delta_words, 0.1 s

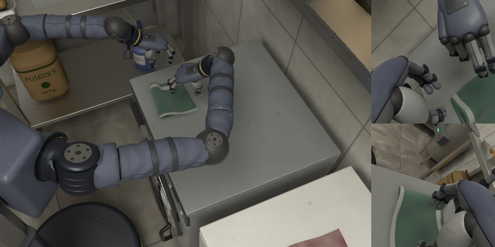R -23 1036 815, -6 99 13, -99 -7 11, 60, tips 15 10 124, 24 84 125, 7 84 125, -10 41 66, -21 39 59. L -105 986 906, 14 99 4, -97 14 -22, 28, tips 15 -25 124, 24 -68 126, 6 -68 125, -10 -40 66, -21 -39 60. Camera 1136, -2 84 55, 100 2 0

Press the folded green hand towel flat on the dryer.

R left 9 down 29 near 1 tipnear 3 ccw 7 tipright 2 open 1t500500500i500500500m500500500r500500500l501500499 L right 0t500499500m500500500r500500499l500500499
